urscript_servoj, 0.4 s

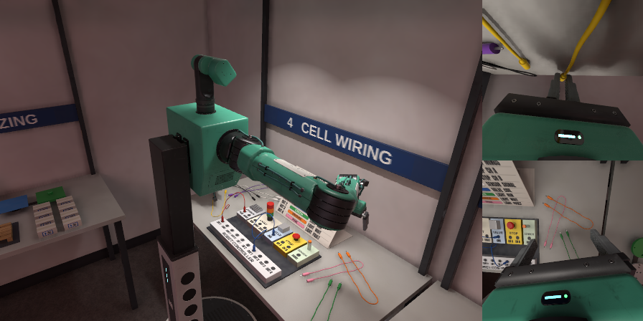R joints 72 95 -92 127 70 -54 25, 435 -455 337, 34 8 -94, 22 -98 0, 110. L joints 47 60 -122 95 -1 -73 -24, 369 555 27, 42 64 -65, -84 55 0, 11. Torso joints 879. Base. Camera -509 -1103 1089, 50 76 -42, 83 -55 -1
servoj([1.2523, 1.6585, -1.5996, 2.2172, 1.2231, -0.9465, 0.4337]) # right
rq_move(0) # right
servoj([0.8228, 1.0539, -2.1296, 1.6612, -0.0160, -1.2707, -0.4243]) # left
rq_move(229) # left
set_torso([0.879])
set_base([0.000, 0.000, 0.0000])

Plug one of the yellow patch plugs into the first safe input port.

servoj([1.2510, 1.6581, -1.6010, 2.2171, 1.2206, -0.9444, 0.4352]) # right
servoj([0.8767, 1.1540, -2.1166, 1.9549, -0.0358, -1.3382, -0.3477]) # left
rq_move(255) # left
set_torso([0.880])
